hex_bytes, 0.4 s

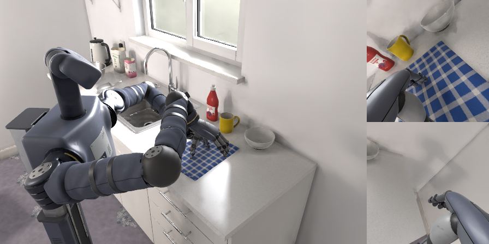R 72 614 813, 0 100 0, 99 0 -11, 96, tips 15 -12 123, 21 106 124, 4 106 125, -13 107 122, -28 104 102. L 59 860 1125, 1 100 1, -72 2 -69, 96, tips 15 12 123, 21 -104 125, 3 -106 125, -13 -107 122, -28 -104 102. Camera 1789, -1 52 85, 100 3 0

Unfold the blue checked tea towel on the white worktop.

80080080080080080000080080080080080080080080080080080080080080080074C7ED80C80E81B8EB000800800800800800800800800800800800800800800800
